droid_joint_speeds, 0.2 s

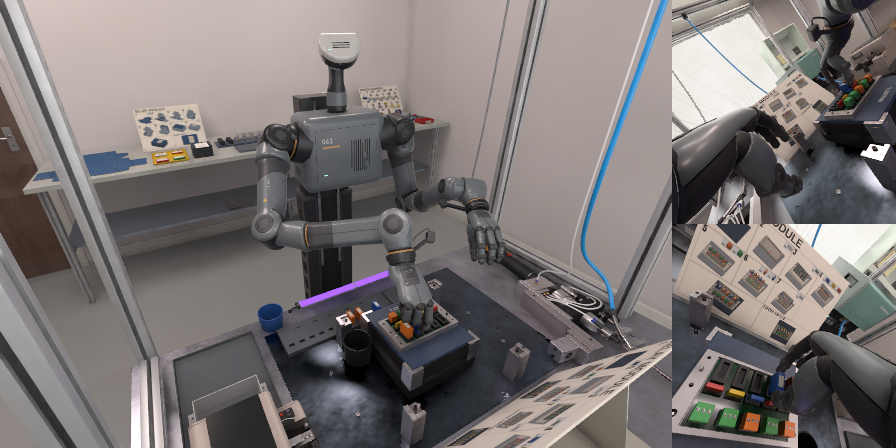R joints 45 27 -46 92 18 -85 63, 658 -74 134, 0 1 -100, 99 -17 0, 13, tips 15 25 123, 25 65 125, 6 45 64, -14 43 56. L joints -4 13 -2 130 29 -60 -11, 548 205 163, 42 -20 -88, -81 35 -47, 55, tips 17 -11 124, 27 -82 125, 6 -83 125, -16 -84 121. Torso joints 673. Base. Camera 1126 -445 692, -82 33 -47, 38 92 -3

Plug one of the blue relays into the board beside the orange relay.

[0.01, 0.01, 0.02, 0.05, 0.01, -0.05, -0.01, 0.85, -0.005, -0.027, 0.003, 0.003, 0.018, 0.003, 0.000, 0.000, 0.000, 0.000, 0.000, 0.000, -0.01, 0.00, 0.00, 0.01, 0.00, 0.00, 0.00, 0.42, 0.000, 0.000, 0.000, 0.000, 0.000, 0.000, 0.000, 0.000, 0.000, 0.000, 0.000, 0.000, 0.001, 0.000, 0.000, 0.00]
